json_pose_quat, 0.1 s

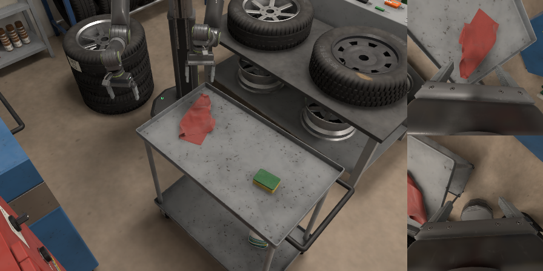R 618 -183 922, 3 8 -100, -15 -99 -9, 110. L 553 156 976, 31 -4 -95, 16 -98 10, 100. Camera 1772 280 2001, -65 -6 -76, -6 100 -3
{"right": {"position": [0.618, -0.183, 0.922], "rotation": [0.043, -0.996, 0.074, -0.013], "gripper": 0.110}, "left": {"position": [0.553, 0.156, 0.976], "rotation": [0.035, 0.984, 0.085, 0.153], "gripper": 0.100}}

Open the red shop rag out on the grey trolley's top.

{"left": {"position": [0.559, 0.158, 0.969], "rotation": [0.038, 0.985, 0.068, 0.152], "gripper": 0.093}}
